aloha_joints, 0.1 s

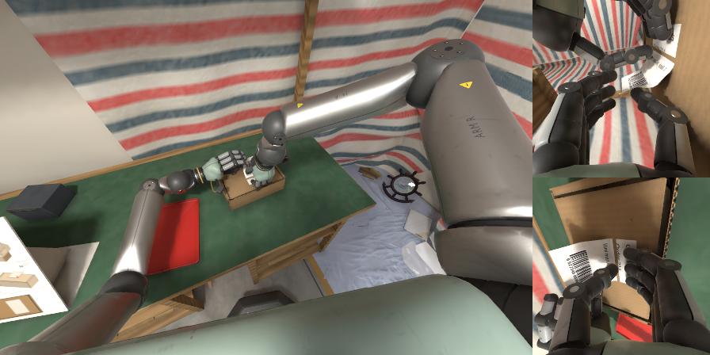R joints 108 23 -118 111 -55 -17 -22, 570 -55 836, 43 13 -90, -86 -26 -45, 8, tips 0 -13 145, 23 12 147, 0 12 147, -23 12 147. L joints 25 13 -8 81 -68 8 6, 616 -8 876, 29 -96 -2, 21 8 -97, 20, tips 0 22 144, 23 -15 146, 0 -16 147, -23 -14 146. Torso joints 632. Base. Head -10 50. Camera 130 -13 1354, 63 -11 -77, -17 -99 0
[0.435, 0.229, -0.146, 1.421, -1.179, 0.141, 0.108, 0.16, 0.000, 0.022, 0.144, 0.023, -0.015, 0.146, 0.000, -0.016, 0.147, -0.023, -0.014, 0.146, 1.887, 0.406, -2.064, 1.940, -0.959, -0.290, -0.382, 0.06, 0.000, -0.013, 0.145, 0.023, 0.012, 0.147, 0.000, 0.012, 0.147, -0.023, 0.012, 0.147, 0.632, 0.000, 0.000, 0.000, -0.173, 0.873]

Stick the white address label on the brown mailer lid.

[0.435, 0.229, -0.147, 1.420, -1.179, 0.141, 0.109, 0.16, 0.000, 0.023, 0.144, 0.023, -0.015, 0.146, 0.000, -0.015, 0.147, -0.023, -0.014, 0.146, 1.881, 0.406, -2.067, 1.938, -0.954, -0.291, -0.385, 0.09, 0.000, -0.014, 0.145, 0.023, 0.017, 0.148, 0.000, 0.015, 0.148, -0.023, 0.015, 0.148, 0.632, 0.000, 0.000, 0.000, -0.174, 0.873]
